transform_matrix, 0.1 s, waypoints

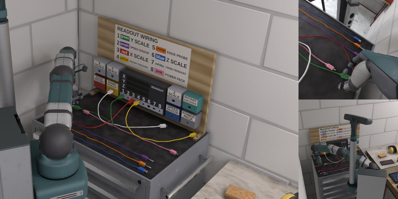R 312 594 41, 50 3 -86, -79 -39 -47, 18, tips 11 9 124, 21 43 118, 5 40 64. Base. Camera -255 -1235 1118, 41 78 -48, 90 -43 6
matrix: 0.353 -0.790 0.501 0.312 -0.920 -0.390 0.033 0.594 0.169 -0.473 -0.865 0.041; gripper: 0.018; thumb: 0.011 0.009 0.124; index: 0.021 0.043 0.118; middle: 0.005 0.040 0.064
base: 0.000 0.000 0.000

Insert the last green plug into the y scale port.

matrix: 0.422 -0.775 0.471 0.307 -0.885 -0.465 0.028 0.593 0.197 -0.428 -0.882 0.026; thumb: 0.012 0.009 0.124; index: 0.020 0.044 0.118
